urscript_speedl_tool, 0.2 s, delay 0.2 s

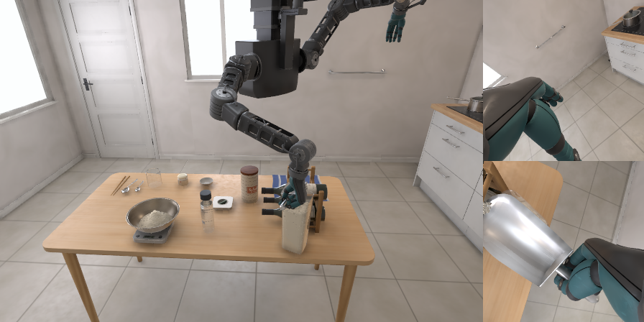R 135 586 848, -66 72 23, 65 69 -31, 0, tips 17 50 120, 24 54 126, 6 43 120, -10 43 55. L 796 88 1576, 3 100 -5, -22 -4 -97, 96, tips 15 12 123, 21 -106 124, 4 -106 125, -13 -107 122. Base. Camera 889, -1 44 90, 100 2 0

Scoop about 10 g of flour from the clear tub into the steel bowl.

speedl(in_tool([0.022, -0.021, -0.023, -0.08, 0.51, -0.49]), a=5) # right
rq_move(255) # right
set_thumb([0.005, 0.001, 0.000]) # right
set_index([0.000, 0.000, 0.000]) # right
set_middle([0.000, -0.010, -0.004]) # right
set_ring([0.000, 0.000, 0.000]) # right
speedl(in_tool([0.000, 0.000, 0.000, 0.00, 0.00, 0.00]), a=5) # left
rq_move(0) # left
set_thumb([0.000, 0.000, 0.000]) # left
set_index([0.000, 0.000, 0.000]) # left
set_middle([0.000, 0.000, 0.000]) # left
set_ring([0.000, 0.000, 0.000]) # left
set_base([0.000, 0.000, 0.00])
